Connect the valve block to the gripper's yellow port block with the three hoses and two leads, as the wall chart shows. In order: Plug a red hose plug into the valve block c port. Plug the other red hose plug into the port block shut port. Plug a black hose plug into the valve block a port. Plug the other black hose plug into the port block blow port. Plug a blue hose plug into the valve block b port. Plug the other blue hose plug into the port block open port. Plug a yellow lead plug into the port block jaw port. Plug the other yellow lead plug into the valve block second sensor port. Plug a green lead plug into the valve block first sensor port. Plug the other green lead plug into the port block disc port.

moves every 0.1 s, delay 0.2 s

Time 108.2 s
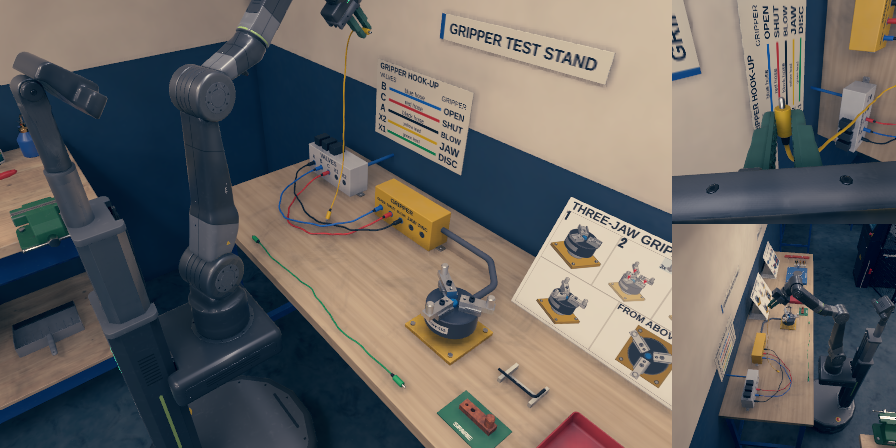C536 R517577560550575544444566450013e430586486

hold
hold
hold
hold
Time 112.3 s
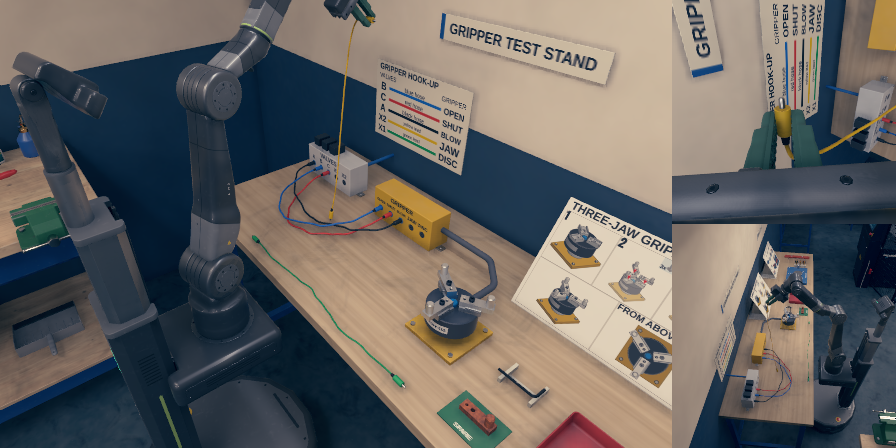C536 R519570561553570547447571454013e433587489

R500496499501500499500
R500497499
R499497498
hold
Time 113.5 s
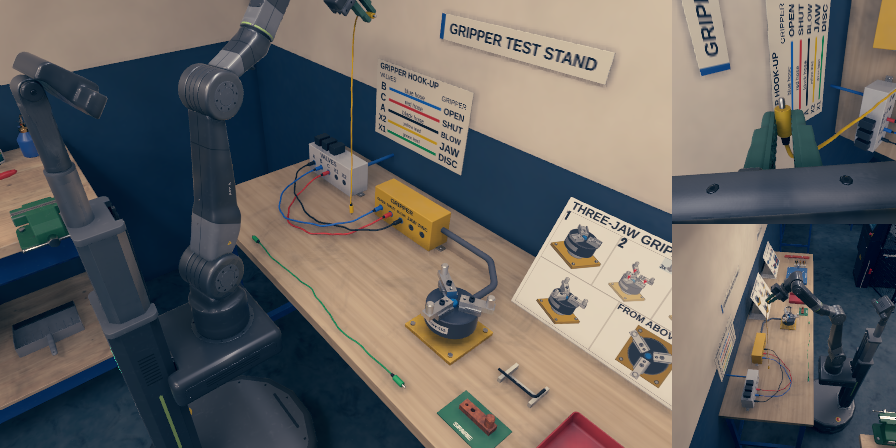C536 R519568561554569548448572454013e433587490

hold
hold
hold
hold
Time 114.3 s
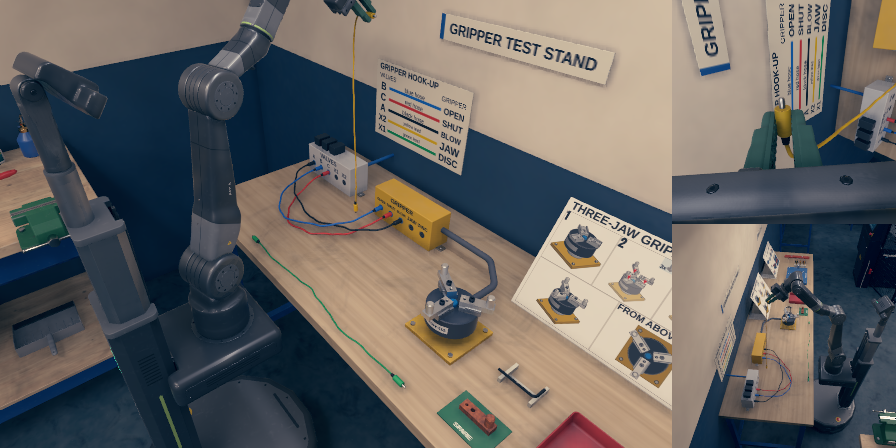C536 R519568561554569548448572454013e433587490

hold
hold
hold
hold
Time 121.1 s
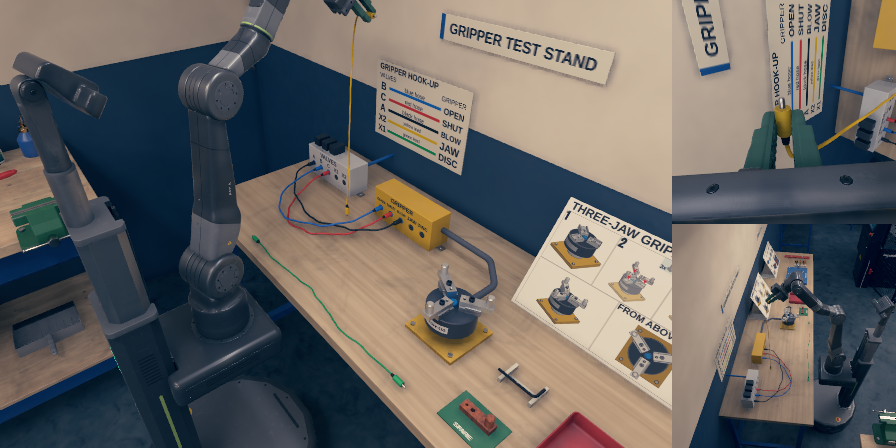C536 R519568561554569548448572454013e433587490

hold
hold
hold
hold
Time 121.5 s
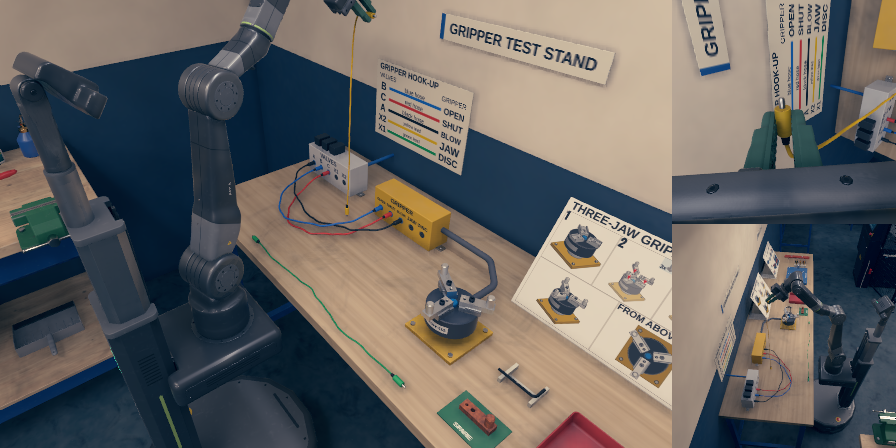C536 R519568561554569548448572454013e433587490

hold
hold
hold
hold
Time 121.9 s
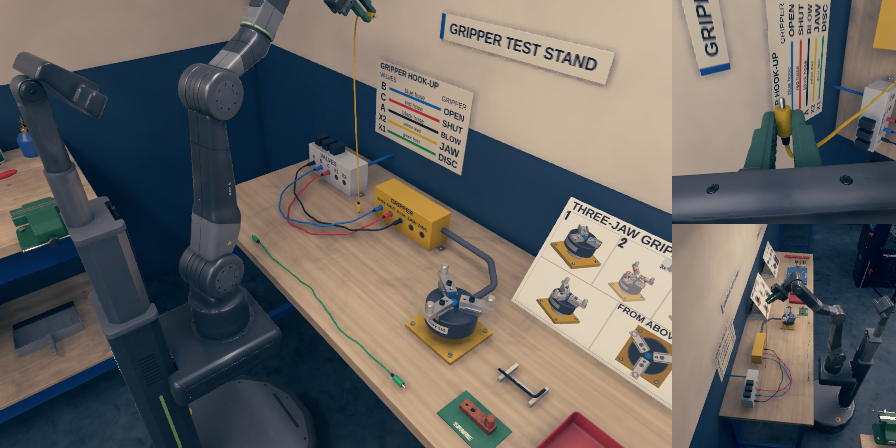C536 R519568561554569548448572454013e433587490

hold
hold
hold
hold
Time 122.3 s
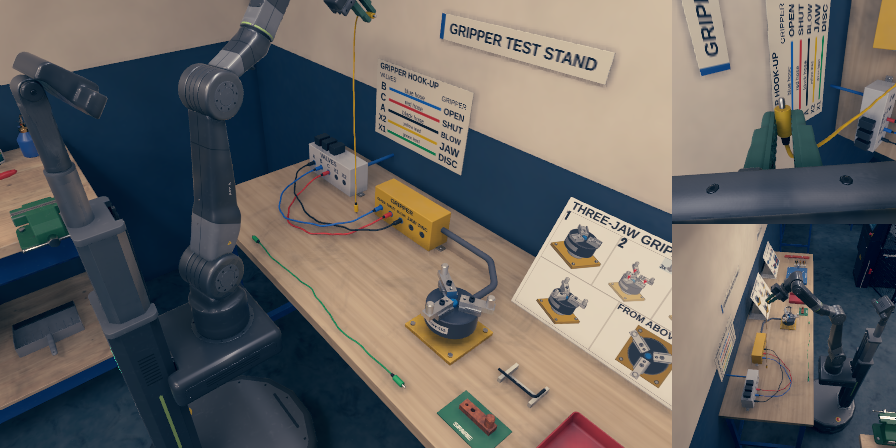C536 R519568561554569548448572454013e433587490

hold
hold
hold
hold
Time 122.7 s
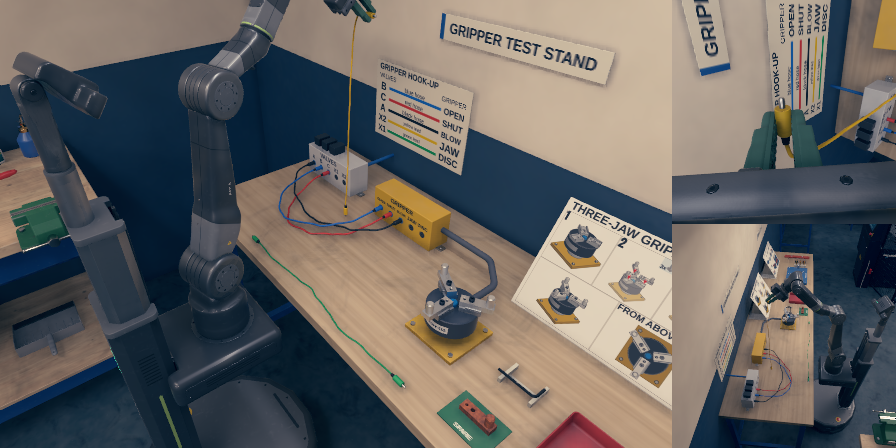C536 R519568561554569548448572454013e433587490

hold
hold
hold
hold
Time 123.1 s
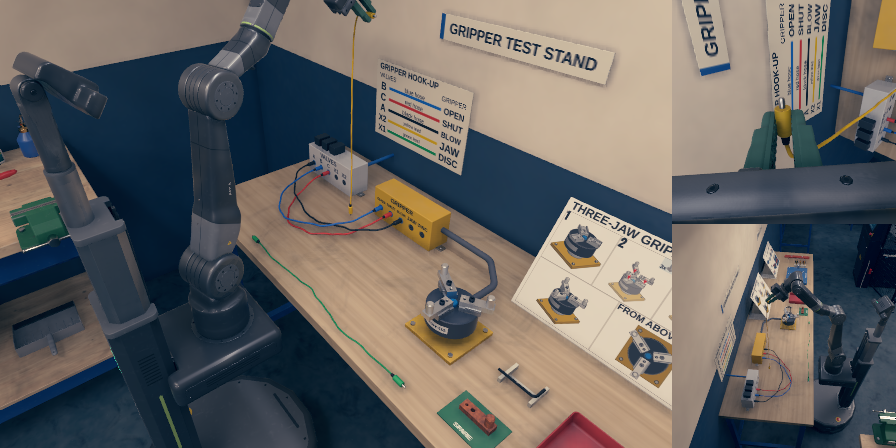C536 R519568561554569548448572454013e433587490

hold
hold
hold
hold
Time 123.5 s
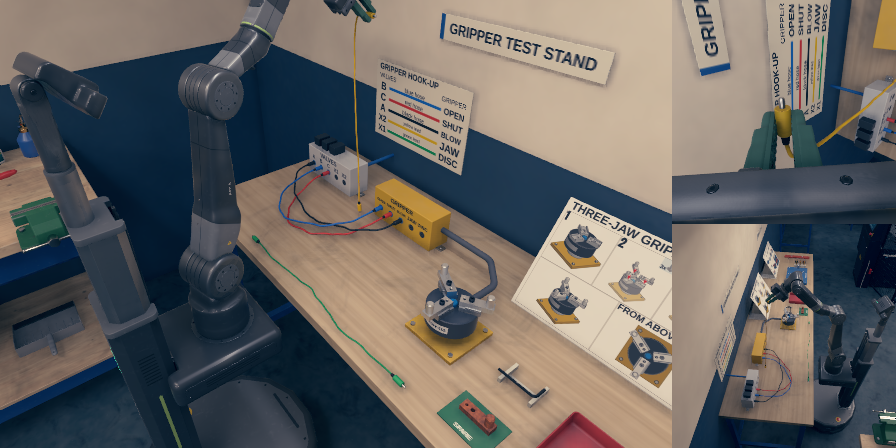C536 R519568561554569548448572454013e433587490

hold
hold
hold
hold
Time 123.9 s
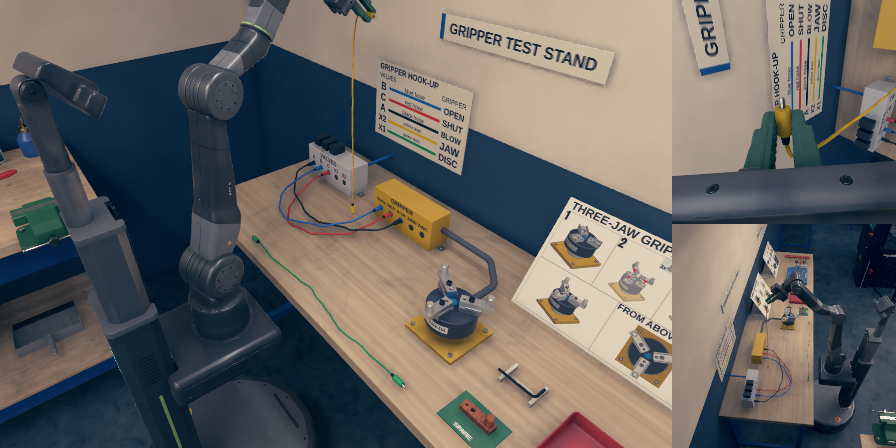C536 R519568561554569548448572454013e433587490

hold
hold
hold
hold
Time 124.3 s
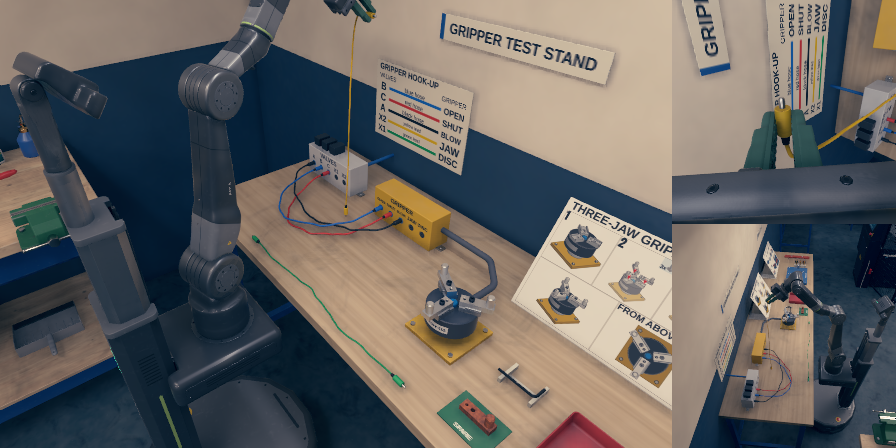C536 R519568561554569548448572454013e433587490

hold
hold
hold
hold
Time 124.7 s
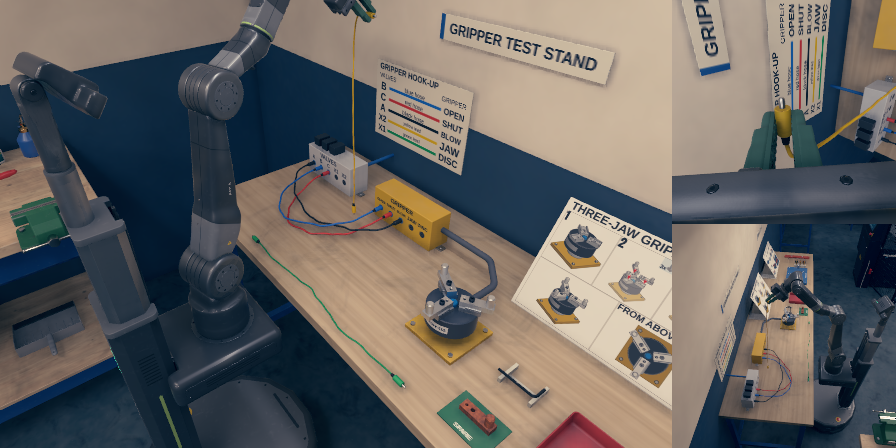C536 R519568561554569548448572454013e433587490

hold
hold
hold
hold
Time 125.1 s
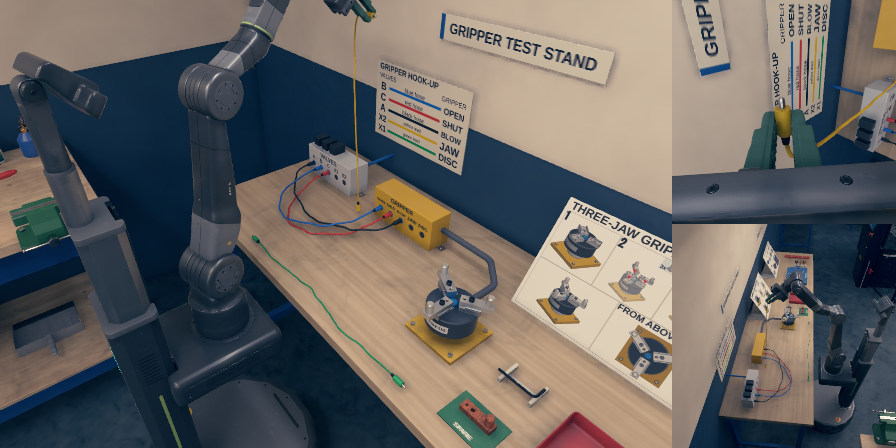C536 R519568561554569548448572454013e433587490

hold
hold
hold
hold
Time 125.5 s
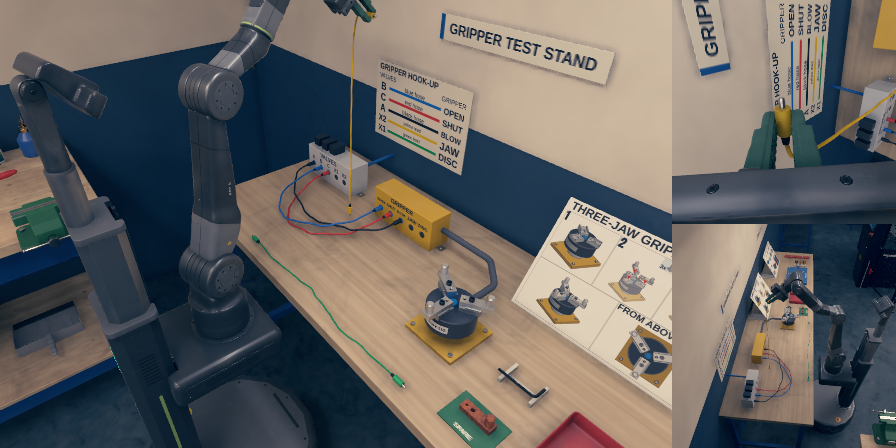C536 R519568561554569548448572454013e433587490

hold
hold
hold
hold
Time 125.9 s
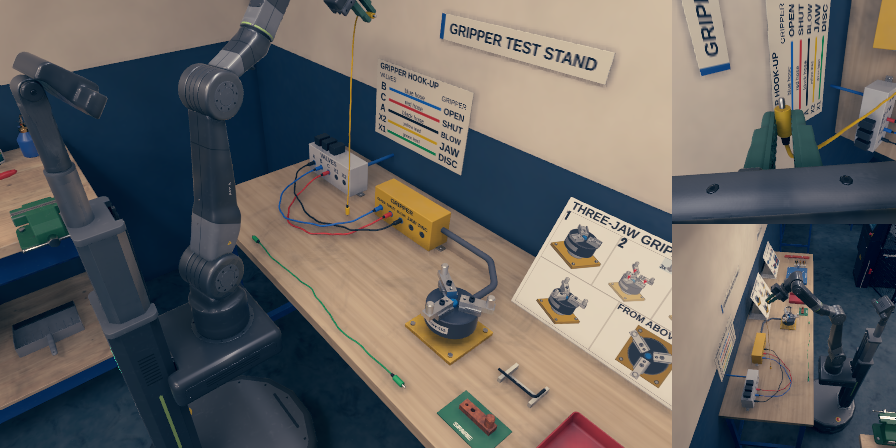C536 R519568561554569548448572454013e433587490

hold
hold
hold
hold
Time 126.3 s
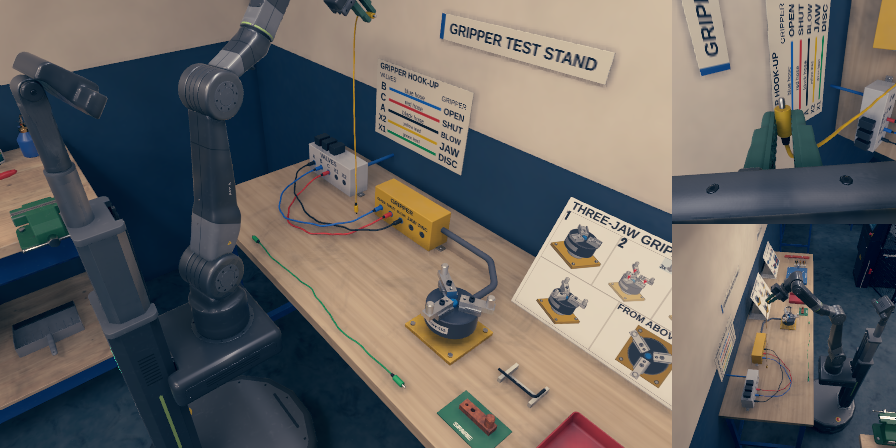C536 R519568561554569548448572454013e433587490

hold
hold
hold
hold
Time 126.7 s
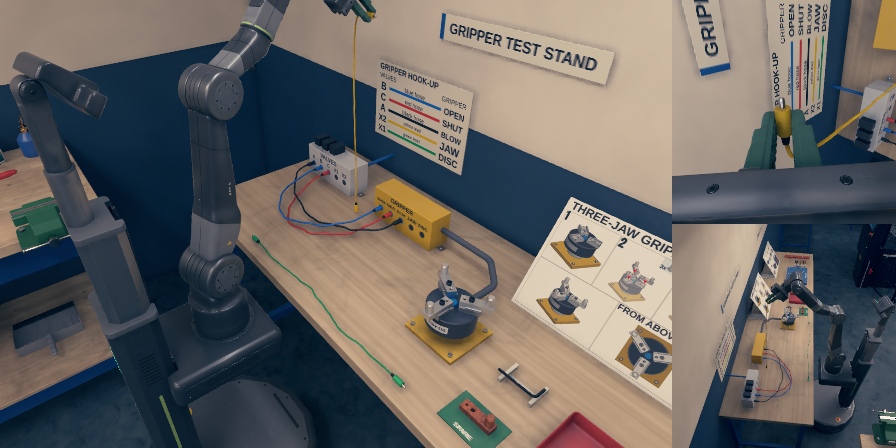C536 R519568561554569548448572454013e433587490

hold
hold
hold
hold
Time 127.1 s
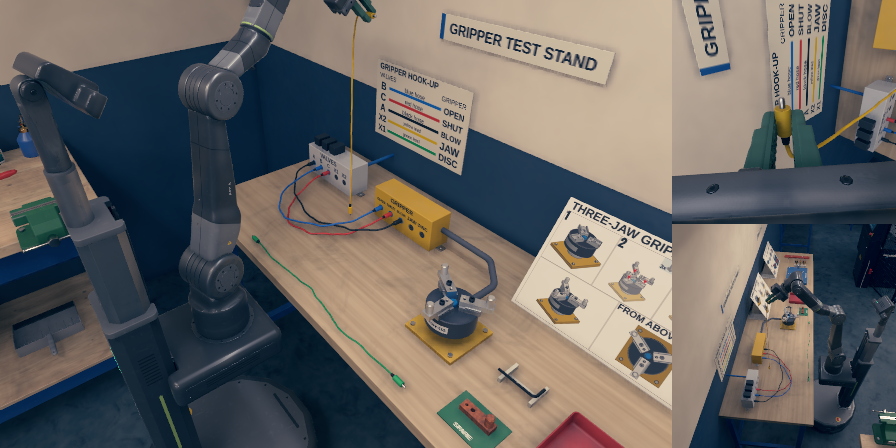C536 R519568561554569548448572454013e433587490

hold
hold
hold
hold
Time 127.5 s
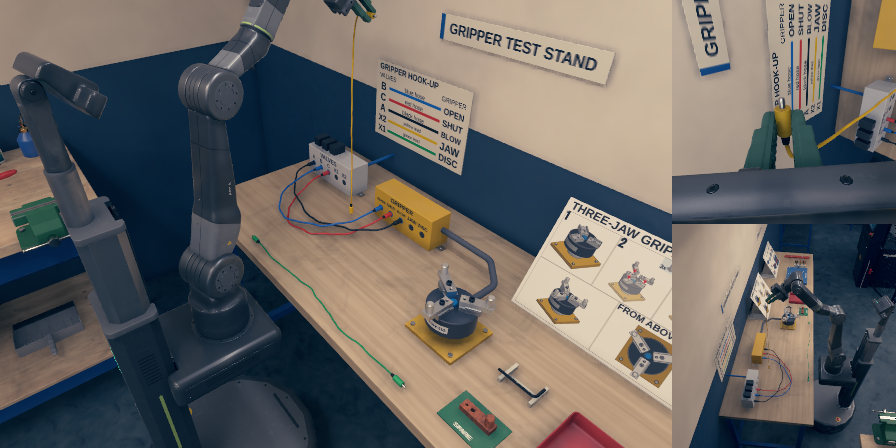C536 R519568561554569548448572454013e433587490

hold
hold
hold
hold
hold
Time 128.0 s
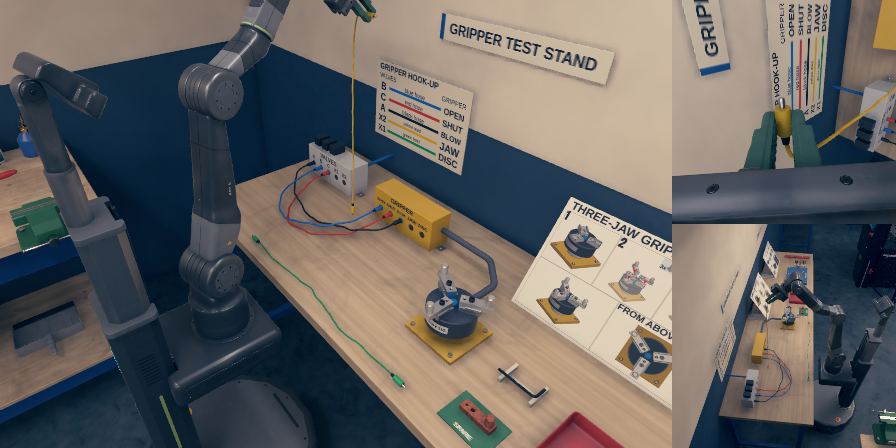C536 R519568561554569548448572454013e433587490

R498500502
R497500504
R497499504
R497498503
R496499503
R496500504
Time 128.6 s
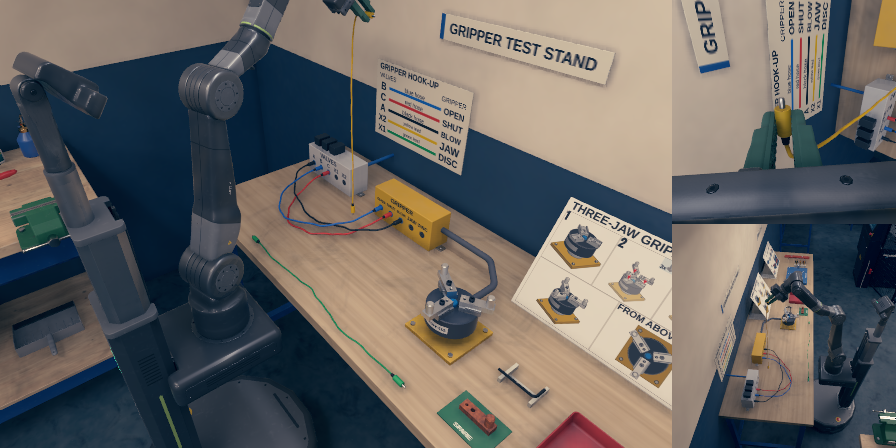C536 R518568563554569548448572454013e433587491

R497499504
R497499504
R496499503
R496499503
